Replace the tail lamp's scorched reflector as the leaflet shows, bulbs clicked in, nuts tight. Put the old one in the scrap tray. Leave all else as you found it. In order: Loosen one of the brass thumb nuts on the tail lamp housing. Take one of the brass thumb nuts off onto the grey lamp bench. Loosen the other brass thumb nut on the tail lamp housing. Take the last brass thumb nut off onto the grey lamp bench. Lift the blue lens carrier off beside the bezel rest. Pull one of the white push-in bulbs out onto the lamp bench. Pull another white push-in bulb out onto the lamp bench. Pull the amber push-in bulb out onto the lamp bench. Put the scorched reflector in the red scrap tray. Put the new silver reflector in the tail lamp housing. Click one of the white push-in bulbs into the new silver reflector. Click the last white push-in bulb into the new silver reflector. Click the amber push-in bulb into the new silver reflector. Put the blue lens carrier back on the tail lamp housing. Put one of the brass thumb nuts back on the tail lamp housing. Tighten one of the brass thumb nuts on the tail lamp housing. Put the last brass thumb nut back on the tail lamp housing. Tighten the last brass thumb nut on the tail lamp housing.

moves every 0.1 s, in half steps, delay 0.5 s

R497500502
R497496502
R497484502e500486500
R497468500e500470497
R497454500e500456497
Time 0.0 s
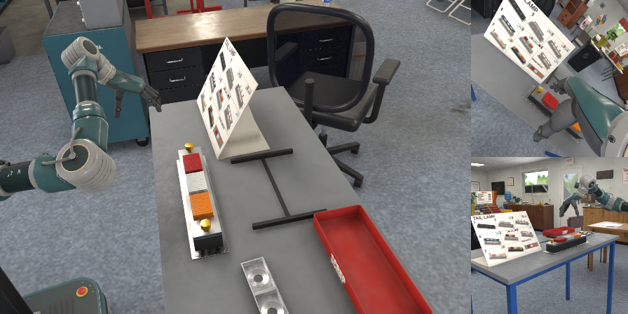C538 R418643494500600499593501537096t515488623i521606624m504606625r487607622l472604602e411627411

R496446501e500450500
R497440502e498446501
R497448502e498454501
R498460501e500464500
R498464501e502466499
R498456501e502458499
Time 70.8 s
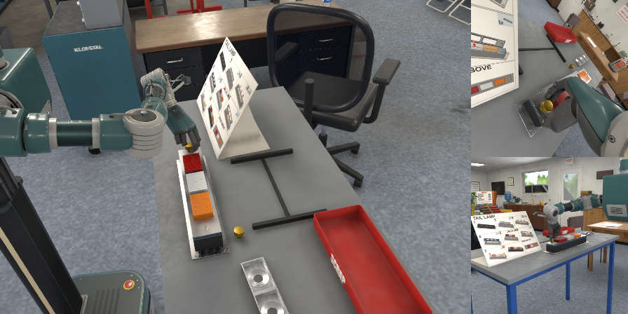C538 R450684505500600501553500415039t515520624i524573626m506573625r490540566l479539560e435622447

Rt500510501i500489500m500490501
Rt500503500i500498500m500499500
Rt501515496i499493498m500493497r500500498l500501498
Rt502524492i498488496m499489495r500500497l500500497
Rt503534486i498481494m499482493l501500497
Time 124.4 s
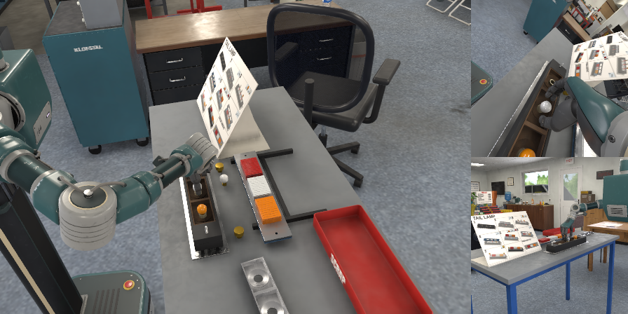C538 R460690461500600500478500597042t515519625i524575625m507576626r490540566l479539559e425624372

Rt500503500i500495500m500497500
Rt500510497i499494498m499495498r500500499l500500499
Rt502520493i498490497m499490496r500500497l500500497
Rt503532487i498483494m499483493
Rt503531487i498483495r500500497l501501497
Rr500500497l501501498
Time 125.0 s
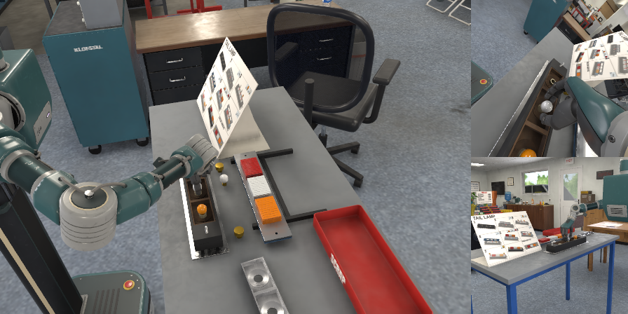C538 R460689461500600500478500597023t515528625i524567626m507566626r490540566l479539559e425624372

Rl501501498
Rr500500497l500500498
R498496501l500500498
R498494501r500501497l500500498
R498490501
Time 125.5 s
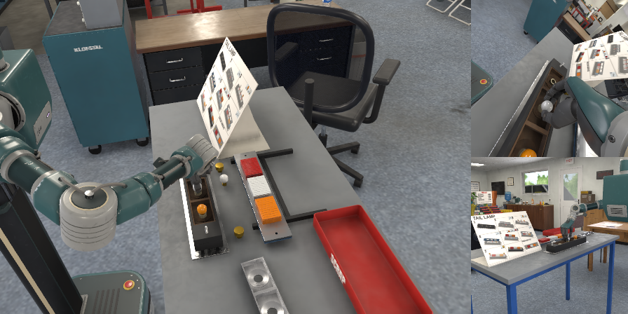C538 R460690461500600500478500597018t515531624i524564625m506564625r490540562l479540556e425624372

R497488502l500501498
R497484502r499501499
R497486502
R500472503
R504458502r500501499
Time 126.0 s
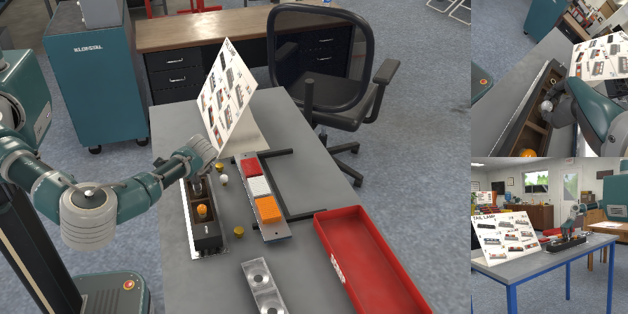C538 R460689461500600500478500597018t515531624i524564625m506564625r490541558l479540553e425624372

R529454499
R560462499
R589482498e531494547
R598504500
R578538499
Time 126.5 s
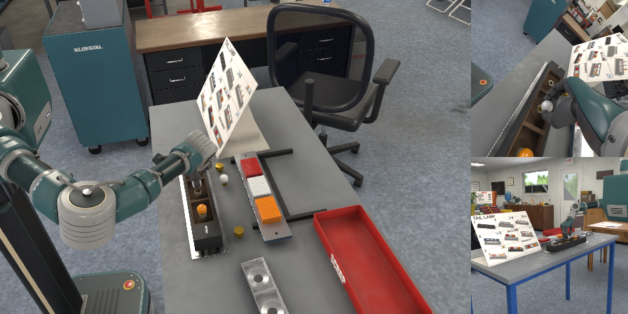C538 R460683461500600500478500597018t515531624i524564625m506564625r490542557l478541551e425621371

R546564499
R517576500
R504568502
R498552501
R498536501
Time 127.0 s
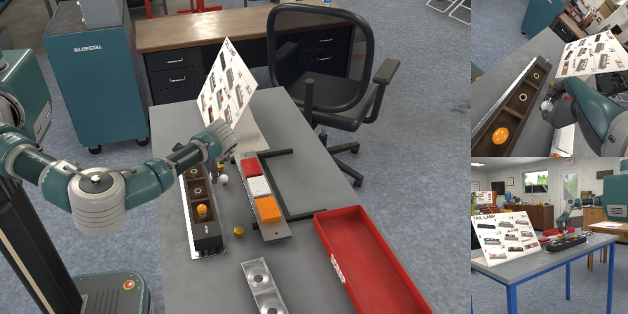C538 R480681461500600500478500597018t515531624i524564625m506564625r490542556l478541551e431621382

R498518501e503502508
R497506502e503496505
Re501498502
hold
hold
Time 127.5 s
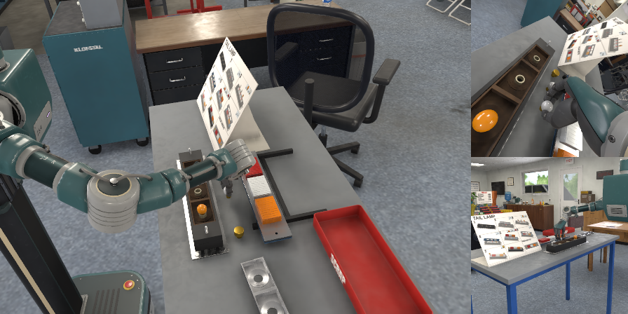C538 R482696461500600500478500597018t515531624i524564625m506564625r490542556l478541551e431630386

Rt501516495i499492497m500492497
Rt500499500i500499500m500499500
Ri500501500m500501500
Rt500499500i500502500m500502500
Rt500499500i500503500m500502500
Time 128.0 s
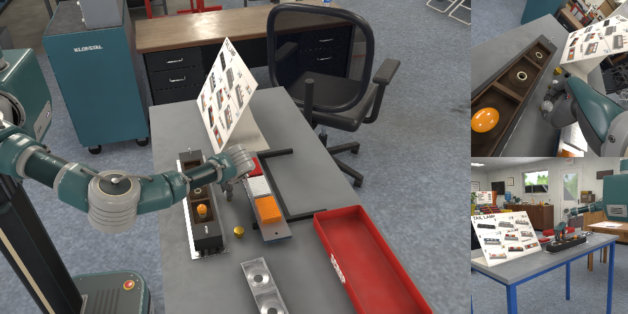C538 R482697461500600500478500597018t515531624i524564625m506564625r490542556l478541551e432629386

Rt500498500i500503500m500503500
Rt500491500i500508500m500509500r500500503l500500502
Rt500490500i500508500m500509500r500499504l500499503
Rm500506500r500497505l501498506
Rr500499505
